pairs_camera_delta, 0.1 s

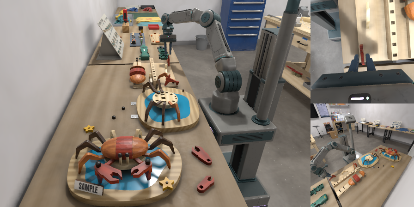R 89 -351 1609, 2 99 15, -100 4 -7, 20. Base. Camera 593, 0 -86 -50

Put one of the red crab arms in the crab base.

position x=+1 y=+17 z=+7 | base forward=+0 left=+0 turn_left=+0.0
